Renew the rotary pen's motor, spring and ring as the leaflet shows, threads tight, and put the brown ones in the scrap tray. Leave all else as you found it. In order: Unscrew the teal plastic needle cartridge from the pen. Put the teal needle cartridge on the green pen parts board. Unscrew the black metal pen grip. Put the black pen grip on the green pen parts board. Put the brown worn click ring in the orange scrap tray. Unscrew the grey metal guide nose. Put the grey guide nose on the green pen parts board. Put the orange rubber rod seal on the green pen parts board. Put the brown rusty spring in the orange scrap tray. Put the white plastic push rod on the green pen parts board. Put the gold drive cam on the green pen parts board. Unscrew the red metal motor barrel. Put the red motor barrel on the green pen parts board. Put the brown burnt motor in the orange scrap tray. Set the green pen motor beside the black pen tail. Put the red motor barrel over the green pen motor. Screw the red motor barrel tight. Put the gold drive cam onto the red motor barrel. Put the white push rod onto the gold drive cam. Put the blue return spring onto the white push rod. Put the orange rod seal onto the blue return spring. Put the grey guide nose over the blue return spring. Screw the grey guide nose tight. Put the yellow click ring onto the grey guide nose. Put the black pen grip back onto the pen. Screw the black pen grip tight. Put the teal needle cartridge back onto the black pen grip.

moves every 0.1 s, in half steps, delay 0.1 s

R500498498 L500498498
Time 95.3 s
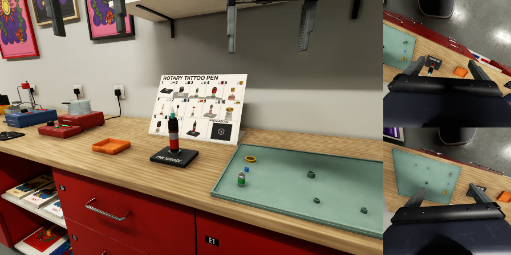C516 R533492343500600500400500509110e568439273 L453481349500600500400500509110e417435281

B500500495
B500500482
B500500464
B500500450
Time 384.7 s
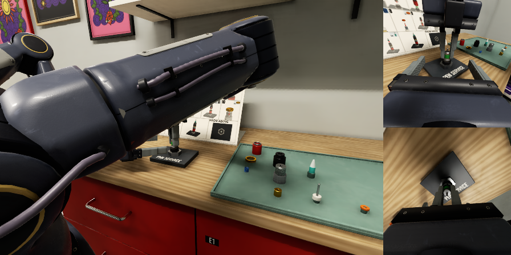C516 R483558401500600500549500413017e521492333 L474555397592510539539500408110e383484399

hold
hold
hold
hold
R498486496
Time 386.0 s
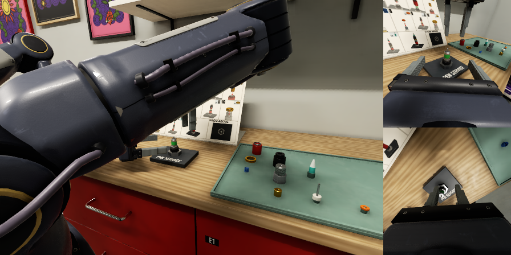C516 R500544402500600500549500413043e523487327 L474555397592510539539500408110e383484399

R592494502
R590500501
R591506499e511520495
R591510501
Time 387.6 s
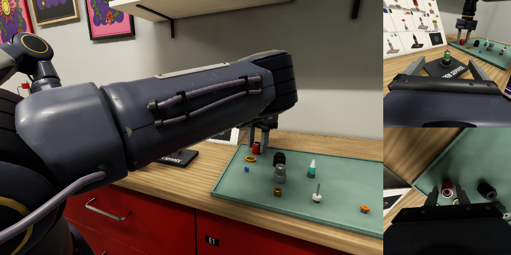C516 R553566403500600500549500413044e527505329 L474555397592510539539500408110e383484398

hold
hold
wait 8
R498498496500500500492
hold
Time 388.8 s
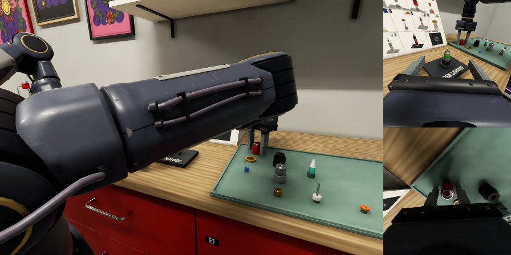C516 R553567403500600500549500413044e527505329 L474555397592510539539500408110e383484398

R499496498
hold
hold
hold
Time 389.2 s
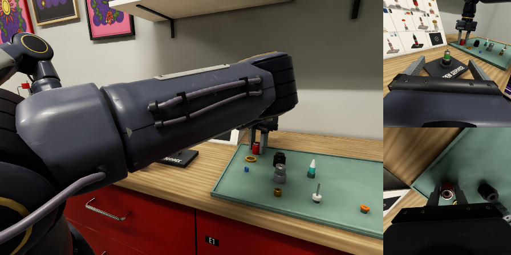C516 R553566403500600500549500413036e527505329 L474555397592510539539500408110e383484398

R499498498500500500464
hold
hold
hold
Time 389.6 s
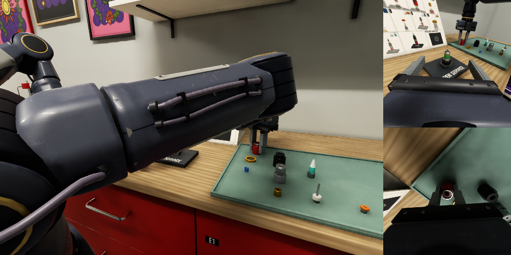C516 R553567403500600500549500413029e527505329 L474555397592510539539500408110e383484398

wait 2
R497486499
R497472499
R491458499
R480450498
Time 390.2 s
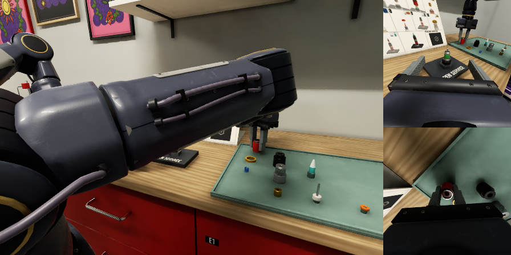C516 R553562403500600500549500413029e526503329 L474555397592510539539500408110e383484398

R460446497
R440446497e502472488
R427454496
R420460497
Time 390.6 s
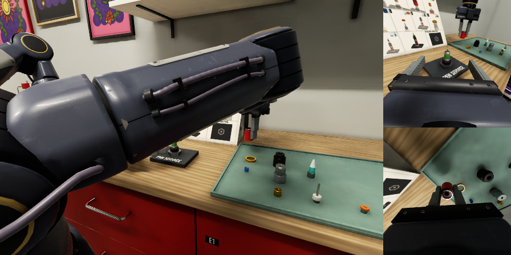C516 R541551403501600500549500413029e527496325 L474555397592510539539500408110e383484398

R420468497
R419472497e497482497
R418478496
R414480497
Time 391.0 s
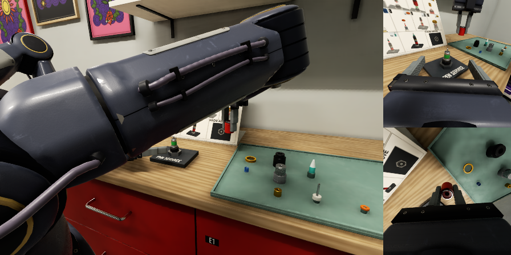C516 R525546402500600500549500413029e526491324 L474554397592510539539500408110e383484399

R412484498
R412486498e488492514
R412490496
R415492494
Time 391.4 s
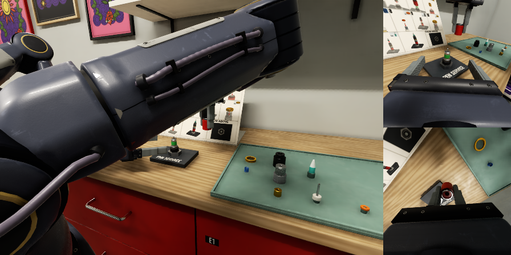C516 R506543402500600500549500413029e524487326 L474555397592510539539500408110e383484399

R415496494
R416498496e483500522
R423506498
R438514498
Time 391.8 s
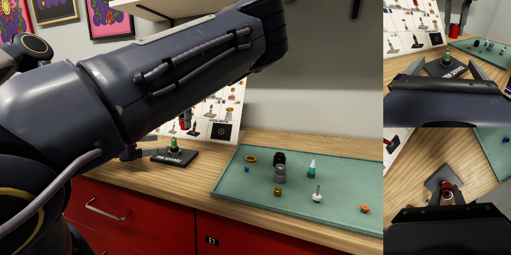C516 R489543401501600500548500413029e521486330 L474555397592510539539500408110e383484399

R460524497
R480530498
R492528497
R498520496
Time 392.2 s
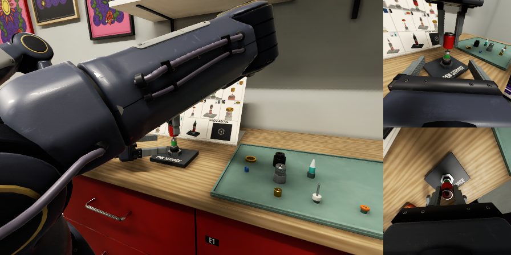C516 R483549401500600500549500413029e520488332 L474555397592510539539500408110e383484399

hold
R499502498
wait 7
R499502498
R497504499
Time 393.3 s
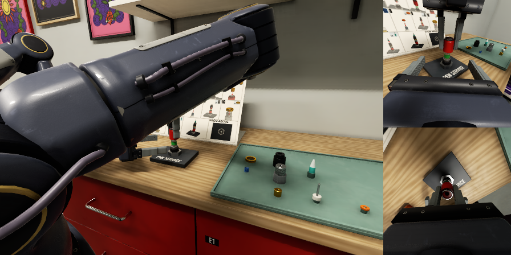C516 R483551401500600500549500413029e520489332 L474555397592510539539500408110e383484399

R497504499
R497504499
R497506499
R497508499
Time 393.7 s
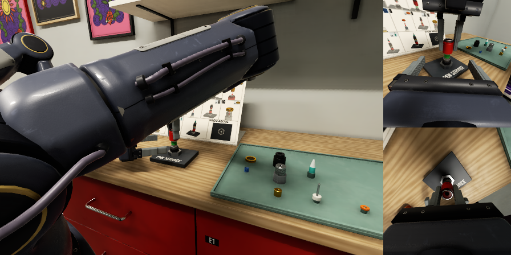C516 R483552401500600500549500413029e520489332 L474555397592510539539500408110e383484399

R499508498
R499506498
R497506499
R497506499
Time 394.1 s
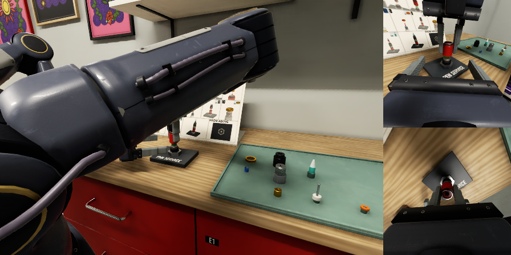C516 R483554401500600500549500413029e520490332 L474555397592510539539500408110e383484399

R499506498e502512504
hold
R499502498
hold
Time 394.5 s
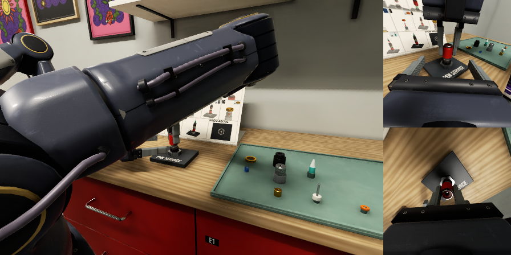C516 R483555401500600500549500413029e520492333 L474555397592510539539500408110e383484399

hold
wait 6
R499500498
R499502498
hold
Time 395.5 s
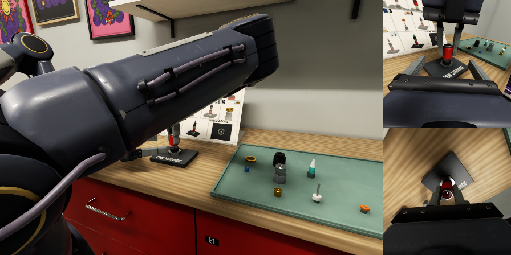C516 R483556401500600500549500413029e520492333 L474555397592510539539500408110e383484399

R499502498
R499502498
R499504498
R499506498
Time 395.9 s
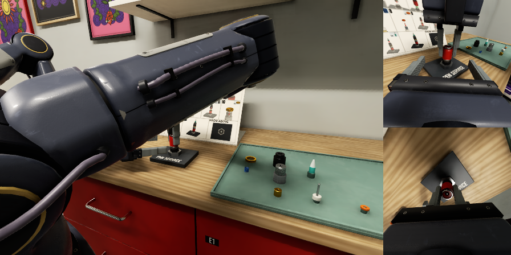C516 R483557401500600500549500413029e521492333 L474555397592510539539500408110e383484399

R497506499
R497504499
hold
hold
R497500499
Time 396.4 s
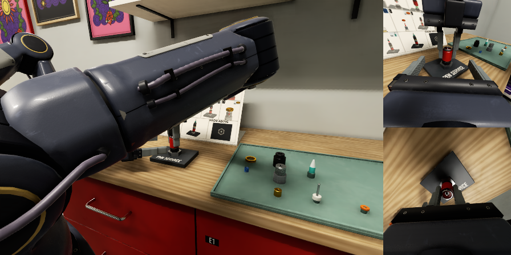C516 R483558401500600500549500413029e521493333 L474555397592510539539500408110e383484399

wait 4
R497502497500516500500
R498502496500532500500
R498502496501540502500
R499502498501542502500e501504502
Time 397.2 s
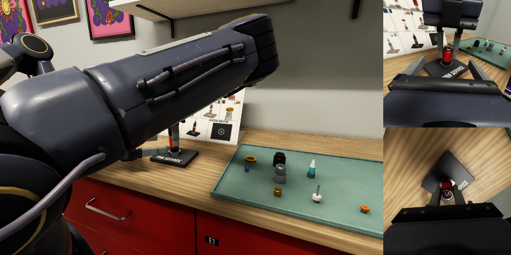C516 R483558401500600500532500405029e520491333 L474555397592510539539500408110e383484399

R497502499500558500500
R497502499500574500500
R497502499500582500500e496492502
R497502499500580500500
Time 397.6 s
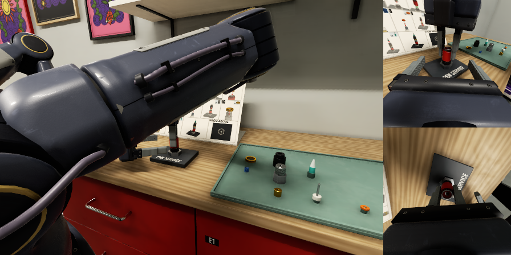C516 R483558401500600500483500401029e520490333 L474555397592510539539500408110e383484399

R499502498500582500500
R499502498500582500500e496492500
R498502496500582500500
R497502497500584500500
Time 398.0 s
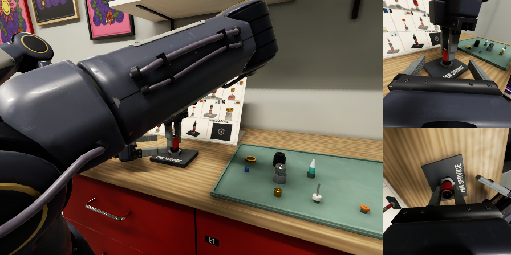C516 R483558401500600500431500428029e519487332 L474555398592510539539500408110e383484399

R497502497500584500500e494490500
R497502499500580500500
R497502497501582502500
R497502497501582502500e494490500
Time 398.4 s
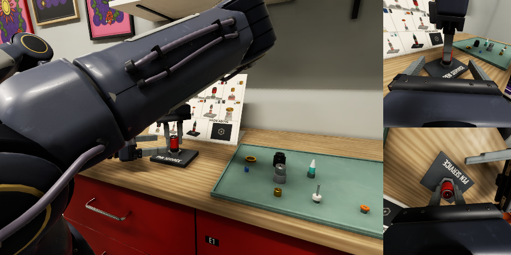C516 R483558401500600500402500480029e517483332 L474555397592510539539500408110e383484398

R497502497500582500500
R498502496498582501500
R498502496500582500500e494490502
R497502497500584500500
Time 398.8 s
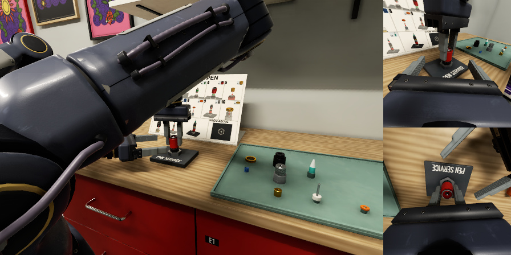C516 R483558401500600500408500538029e515480332 L474554397592510539539500408110e383484398

R497502497501582502500
R497502497501580502500
R497502497498566501500e493494503
R497502497498548501500
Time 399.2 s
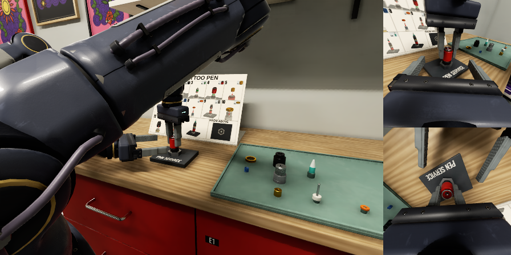C516 R483558401500600500442500581029e513477332 L474555397592510539539500408110e383484399

R497502497500526500500
hold
hold
R497502497499520503500
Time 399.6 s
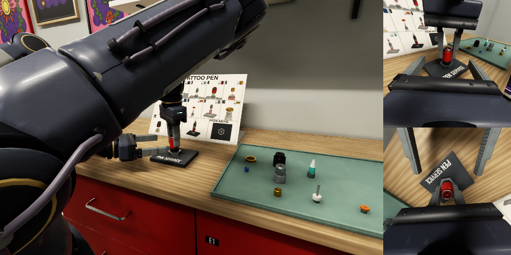C516 R483558401501600500451500587029e513477332 L474555397592510539539500408110e383484399

R497502497499542503500
R497502497500566500500e493494503
R497502497500584500500
R497502497500592500500
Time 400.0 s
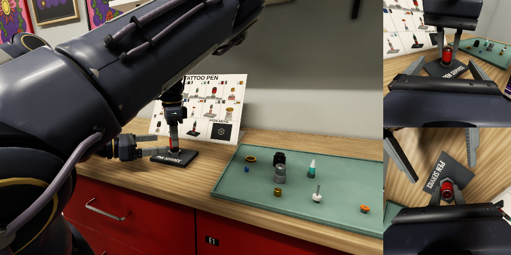C516 R483558401500600500493500600029e511474332 L474555397592510539539500408110e383484399

R497502497500596500500e486486504
R497502497500596500500
R497502497501594502500
R497502497501576502500
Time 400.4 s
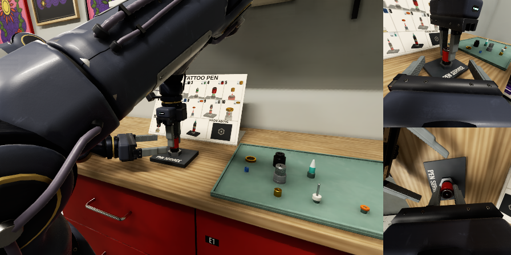C516 R483558401500600500560500580029e508470332 L474555397592510539539500408110e383484399

R497502497500554500500
R497502497498530501500
Re503508503
hold
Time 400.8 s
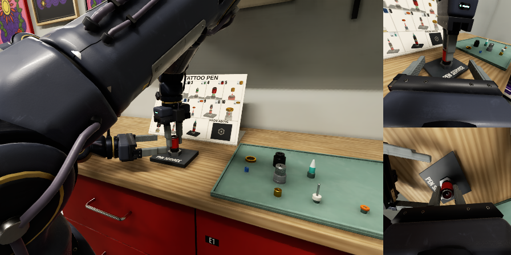C516 R483558401500600500578500563029e506469332 L474555398592510539539500408110e383484399

hold
R497502497500500500514
R497502497500500500513
hold
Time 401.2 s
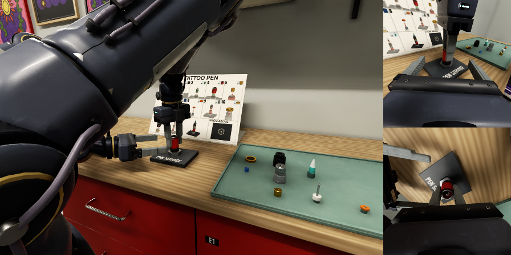C516 R483558401500600500578500562033e507469332 L474555397592510539539500408110e383484399

hold
R499498498500496500500
R499498498500484500500
R499498498500470500500
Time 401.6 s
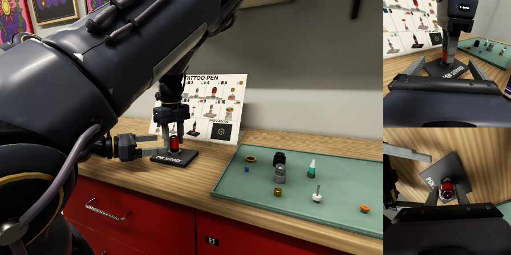C516 R483558401500600500575500566042e507469333 L474555397592510539539500408110e383484399

R500498500500458500500
R500498500500446500500
R499498498500422500500e517520499
R498498496500404500500
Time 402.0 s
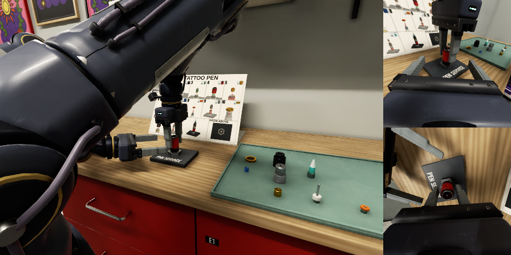C516 R483558401500600500541500591042e509472332 L473555397592510539539500408110e383484399

R499498498500394500500
R499498498500392500500e518526501
R499500498500392500500
R501500497500390500500
